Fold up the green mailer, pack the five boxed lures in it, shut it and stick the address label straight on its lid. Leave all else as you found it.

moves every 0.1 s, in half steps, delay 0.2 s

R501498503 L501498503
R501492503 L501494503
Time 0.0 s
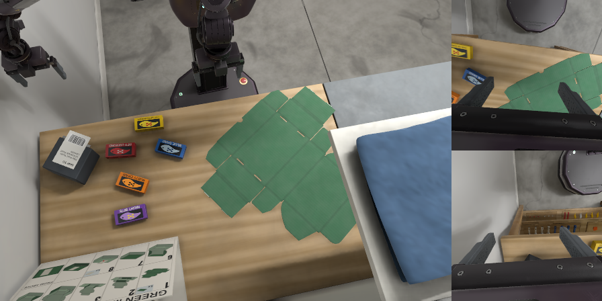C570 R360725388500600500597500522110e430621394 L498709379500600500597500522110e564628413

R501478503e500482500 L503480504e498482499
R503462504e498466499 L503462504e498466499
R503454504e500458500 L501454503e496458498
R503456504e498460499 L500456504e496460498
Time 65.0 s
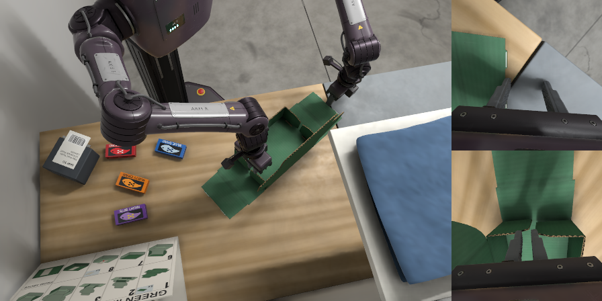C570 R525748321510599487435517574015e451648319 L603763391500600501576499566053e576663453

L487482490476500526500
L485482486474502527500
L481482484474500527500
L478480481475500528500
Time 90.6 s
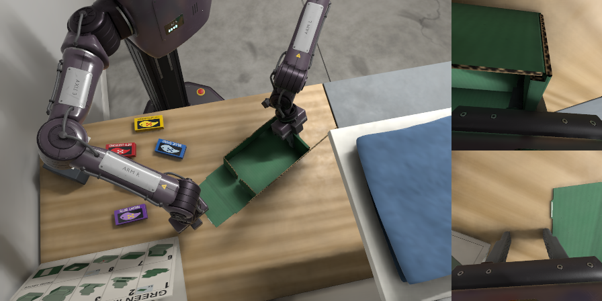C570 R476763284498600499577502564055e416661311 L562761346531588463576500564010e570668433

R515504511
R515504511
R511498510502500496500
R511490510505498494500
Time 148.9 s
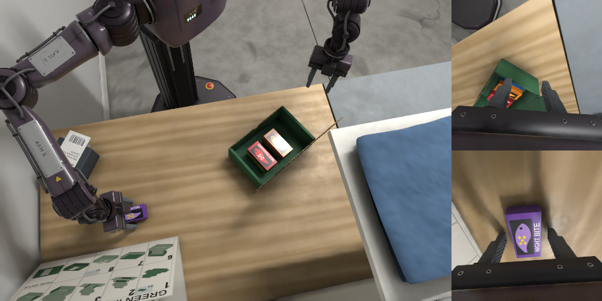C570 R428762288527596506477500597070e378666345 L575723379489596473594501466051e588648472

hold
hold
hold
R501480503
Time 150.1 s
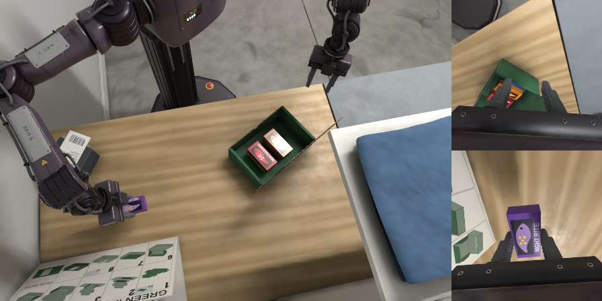C570 R437738292526596507474500596043e377665347 L575723379489596473594501466051e588648472

R614498554500486500500
R612498553501486498500
R609498554501486498500e558500452
R611500555500488500500e568498450
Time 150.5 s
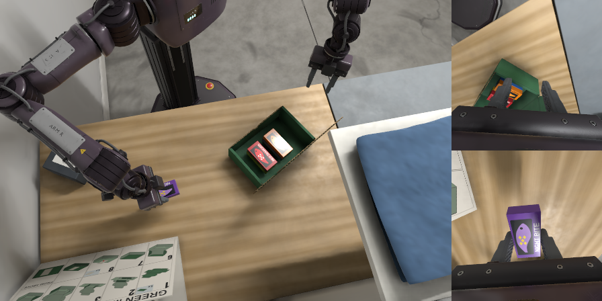C570 R462737303525596509464500593043e386666338 L575723379489596473594501466051e588648472

R614500554500488500500e582498448
R614498554498486499500e588500451
R613498556499486497500e593502458
R611498555501488498500e601496464
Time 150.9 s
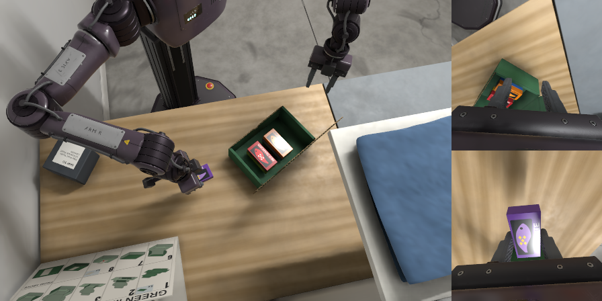C570 R488738315524596512455500589043e403665327 L575723379489596473594501466051e588648472

R611496555500488500500e611484471
R612496553500486500500e615484477
R610496552500486500500e618492490
R610498552499486497500e615500500
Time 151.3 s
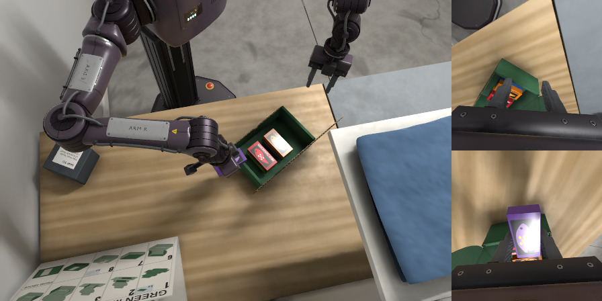C570 R513738326523596515446500584043e427663321 L575724379489596473594501466051e588648472

R607502551498488499500e616502509
R584520542500490500500e596504512
R547548527
R517558510499498497500
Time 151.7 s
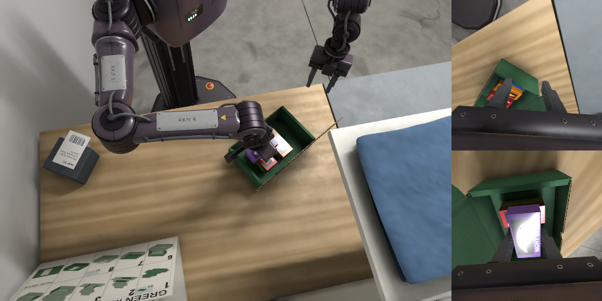C570 R537739337521596517437500578043e451663322 L575724379489596473594501466051e588648472

R499550502
R494532499
R496514500
hold
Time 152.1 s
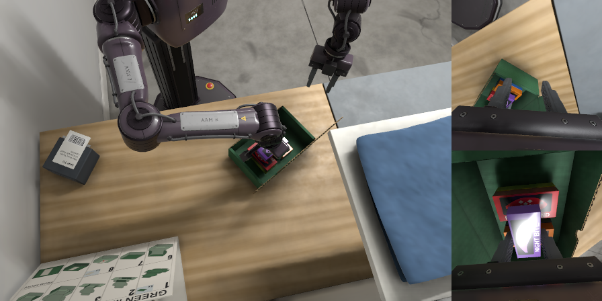C570 R541750340521596517436500577043e454668323 L575723379489596473594501466051e588648472

hold
hold
hold
hold
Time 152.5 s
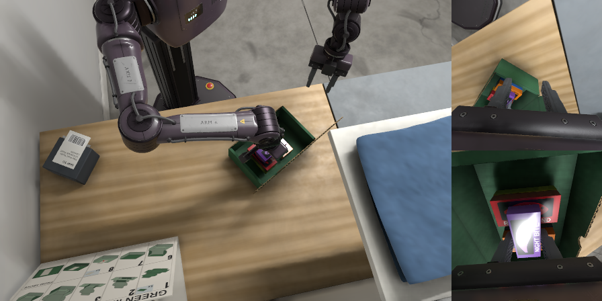C570 R541751340521596517436501577043e454668323 L575723379489596473594501466051e588648472

R496498498
hold
hold
hold
R497500501500500500527
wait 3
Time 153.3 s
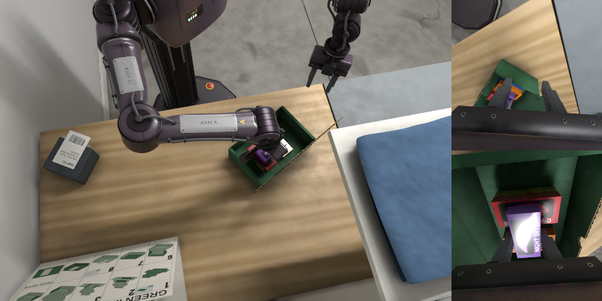C570 R541751339521596517436501577043e454668323 L575723379489596473594501466051e588648472

hold
hold
R497488501
R497470501
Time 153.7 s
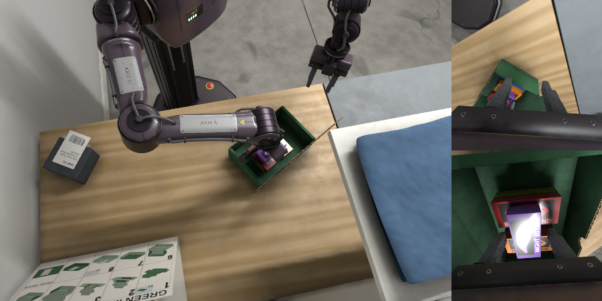C570 R541751339521596517436500577070e454668323 L575723379489596473594501466051e588648472

R494448499500506500500
R482424496501516503500e483466494
R465426485500534504500e466456493
R445450476502554505500e450456494
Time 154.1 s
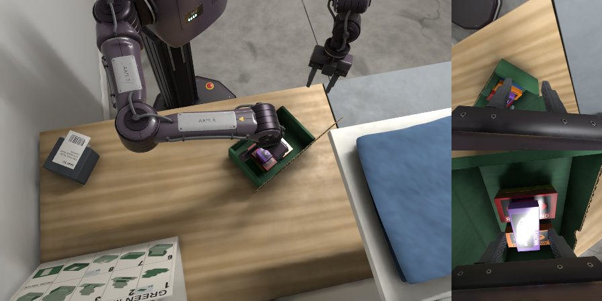C570 R540743339522596516439500579070e451663322 L575724379489596473594501466051e588648472

R433468473503566508500e443462495
R431472469501570507500e443464499
R431472469501570507500e445466503
R431470469503570508500e450460507
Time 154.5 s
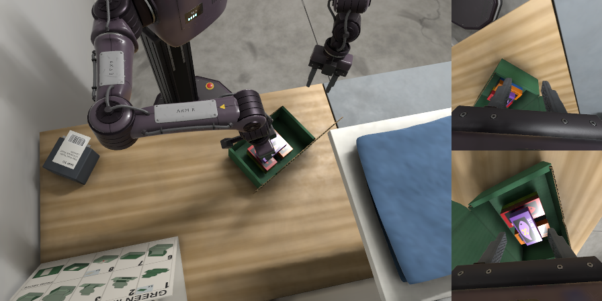C570 R528732333522597508477497597070e437654321 L575723379489596473594501466051e588648472

R432472470503568508500e461454512
R437474474501562507500e467460513
R450478480501550507500e475470510
R467486486500534504500e488480507
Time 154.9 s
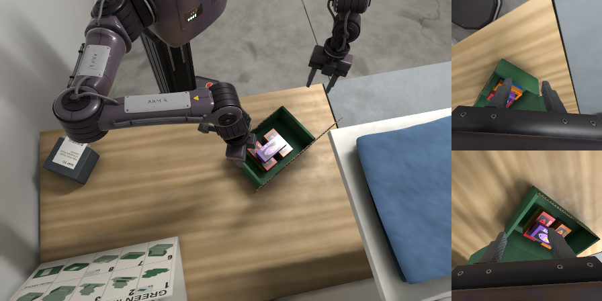C570 R513726326519598498530496595070e426645324 L575723379489596473594501466051e588648472

R481492493501518503500e496488505
R492496498
R497498501500502500500
hold
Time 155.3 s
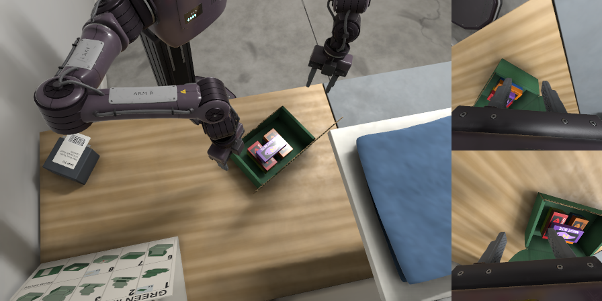C570 R507723323515599495551497586070e423642325 L575723379489596473594501466051e588648472

hold
B500496500
B499485500
B498471500
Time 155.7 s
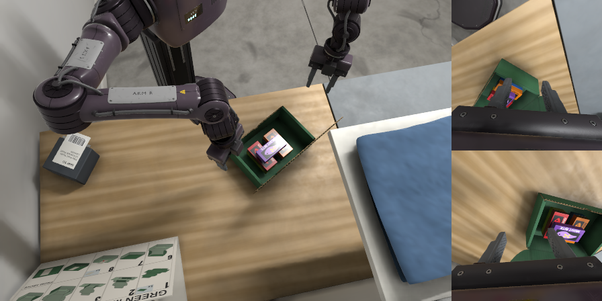C570 R507723323515599495551497586070e422643324 L575723379489596473594501466051e588648471

B496459500
B496454499
B496455499
B497463500
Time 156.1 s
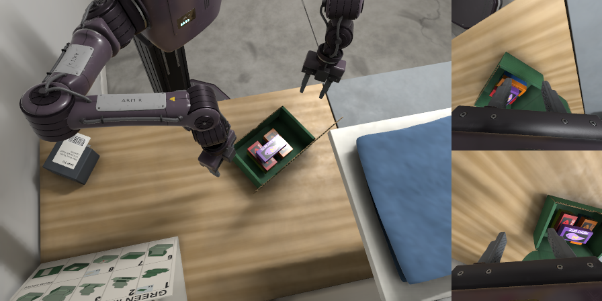C570 R496723314515599495551497586070e409643314 L565724370489596473594501466051e575648461

B498476501
hold
hold
hold
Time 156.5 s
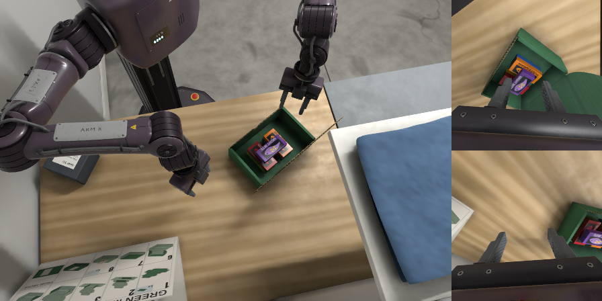C570 R484724304516599495551496586070e402642307 L552723360490596473594501466051e566648454

hold
hold
hold
hold
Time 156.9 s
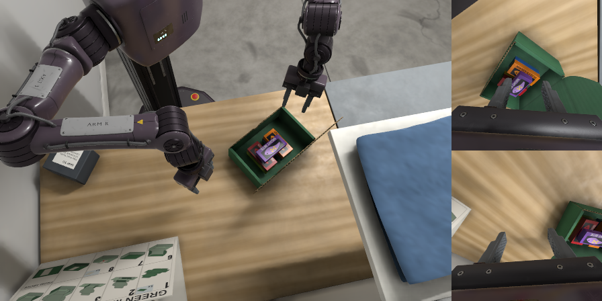C570 R486723306515599495551497586070e402643307 L555724362489596473594501466051e567648454

hold
hold
hold
R515494501498478481500 L505496503495502502500
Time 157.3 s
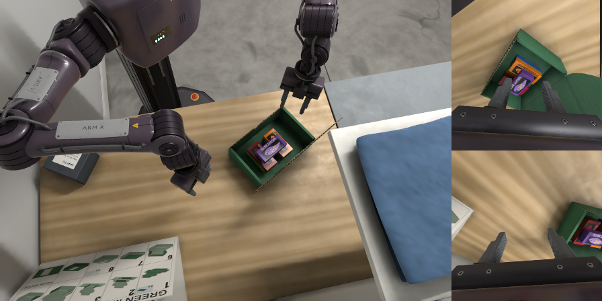C570 R485723305515599495551497586070e401643307 L554723361489596473594501466051e567648454

R531490499496454463500 L512494503491508505500
R533486500495446455500 L522492506484514506500
R532486502495446455500 L535488506475518510500
R535486506496448458500 L549486508468524516500
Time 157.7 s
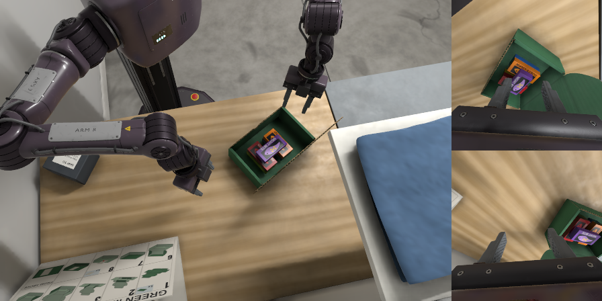C570 R490722305533594498529491595070e391649308 L556723362485594469593502462051e567650459

R537484506496448458500 L562482510463530518500
R535484506495446455500e479522508 L566480511459532516500
R531484504495446455500 L563480512459532516500
R530482503496448456500 L561480511458530518500
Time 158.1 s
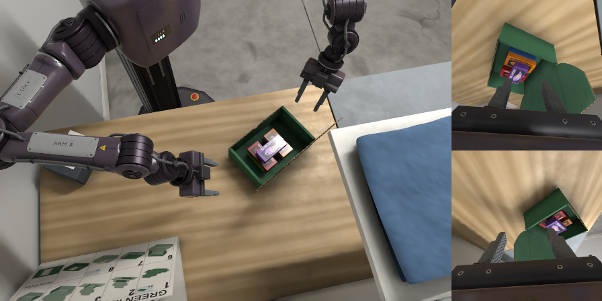C570 R498719306560579515486492599070e382655310 L568719363467581451583500444051e567656470

R530484501497450459500 L559480506461530517500
R536484490498456463500 L556482494467526513500
R542486473497466470500 L552484480475518510500
R545488457498478481500 L543490470485512508500
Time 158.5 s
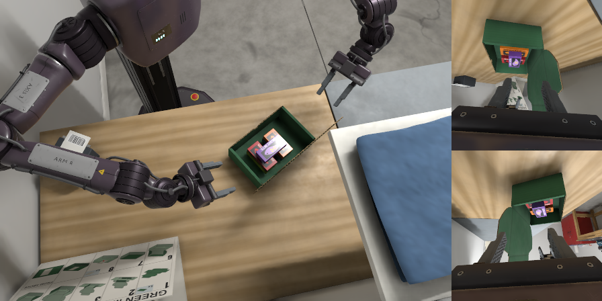C570 R505716306571558539448506585070e386658308 L582715365445559440568490428051e568658464

R546490451498488490500 L532492464492506503500
R537492460 L516494470496502500500
R524496474501500498500 L507498481
R510496489 L501498494
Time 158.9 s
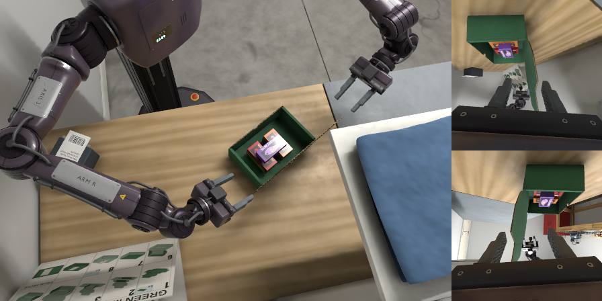C570 R516714296571550549437514576070e399658304 L591714357438550439563486424051e568658449

hold
hold
hold
hold
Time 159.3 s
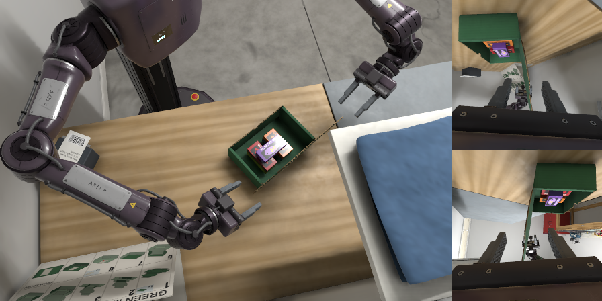C570 R518713294571549550437514576070e401658304 L592713356438549439563485424051e568659447

hold
L497498501
L496498500
hold
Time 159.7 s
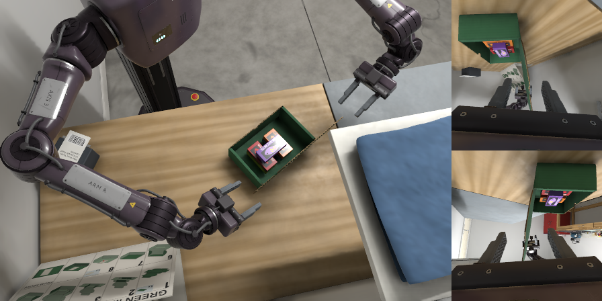C570 R518713293571549550437514576070e402658304 L592713355438549439563485424051e568659447

hold
hold
R517510515498502499480e515498496 L483512485
R535524528499506497500 L466524468499500497500
R543530536499506497500 L460530463499502497500
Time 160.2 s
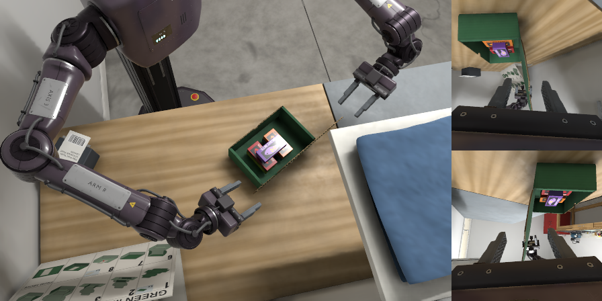C570 R518714294572549549438515577070e402658304 L592714355438549439563485424051e568660447

R540526532499506497500 L464526465
R524514520498504499500 L475514479498500499500
L491502496
R496496503
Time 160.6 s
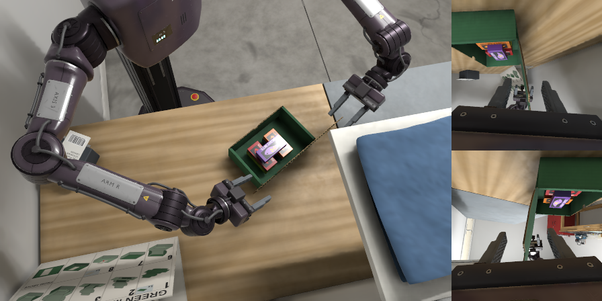C570 R528720301574549546441516579055e406661303 L584720346438550440562484423051e568664445

hold
hold
hold
hold
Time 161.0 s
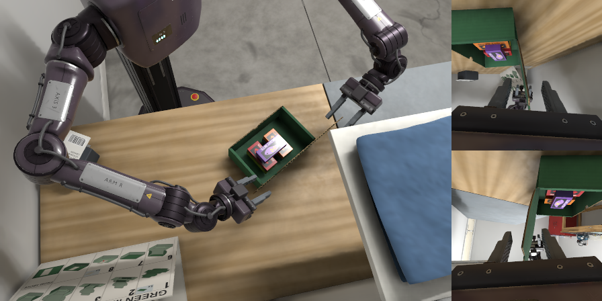C570 R528720301574549545441516579050e406661303 L584720346438550439562484423051e568664445

hold
L496498503
hold
L496498503
hold
L496498503
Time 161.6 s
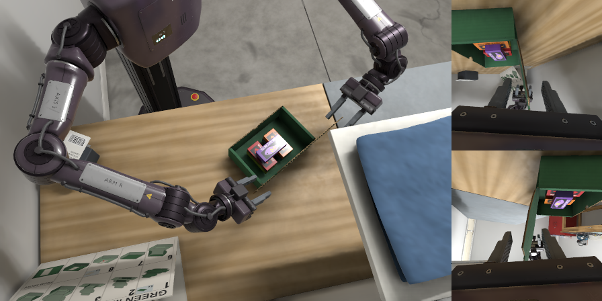C570 R528720301574549545441516579050e406661303 L584720346438550439562484423051e568664446

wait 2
R494498508500500500460 L492498507500500500460
R490498513500500500460 L487498514500500500460
R486498515501504498460 L485498517500496500460
R484498519501510498500 L483500521499490502500
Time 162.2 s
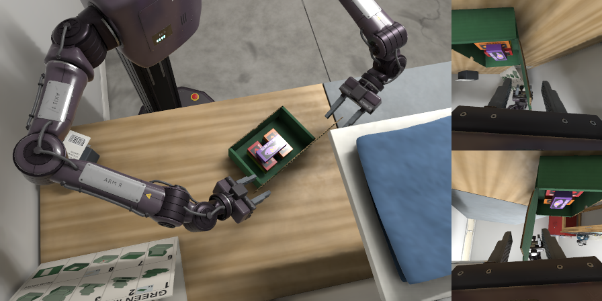C570 R527720302574549545441516579050e405661303 L582720348438550439562484423051e568664448

R483502523504524497500 L479502521498476504460e501528578
R484502524504538495460 L478504523497462505500e492542605
R485502522504544495473 L482500520495454506500e486542604
R491500520504544495500 L485498513495452506500e480526588
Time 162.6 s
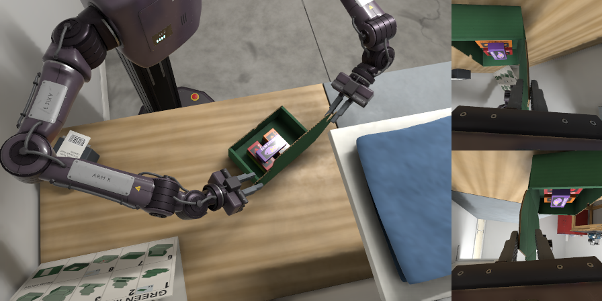C570 R524721306583546532457515589013e395663305 L579721351449548429575485436010e568670466

R495502515504544495500 L488498507494452504500e478516574
R498502510505544494500 L487500505494454504500
R499502511504544495500 L487502505495454506500
R498500513504546495500e511508496 L485500504495454506500
